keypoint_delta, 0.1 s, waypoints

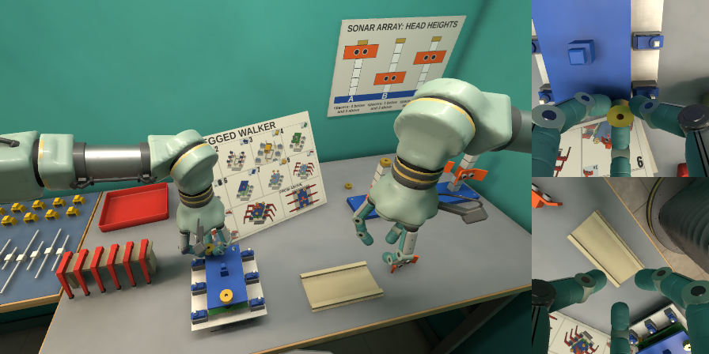R 206 378 290, 0 100 0, -84 0 -55, 30, tips 0 -23 146, 20 12 147, -20 11 147. L -127 480 358, 0 100 0, -76 0 -65, 19, tips 0 17 146, 16 -9 146, -15 -8 146. Base. Head -13 38. Camera 602, 0 62 79, 100 0 0

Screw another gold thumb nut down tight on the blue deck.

R500500501496501497504501501t500500500i501501500m500500500 L500506501512500509490500490t500491496i488506494m511506494 B500500500 E495500
